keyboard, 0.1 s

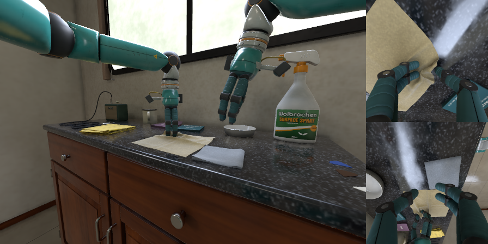R 118 31 350, -20 97 12, -54 0 -84, 33, tips 0 -26 145, 12 25 147, -12 25 146. L -44 104 501, 0 100 2, -15 -1 99, 31, tips 0 25 145, 12 -23 146, -12 -23 146. Head 33 8. Camera 941, 0 14 99, 100 0 0

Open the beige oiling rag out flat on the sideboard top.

L> r1 s1 x2 thumb 0 -2 0 index 0 3 -1 middle 0 2 -1
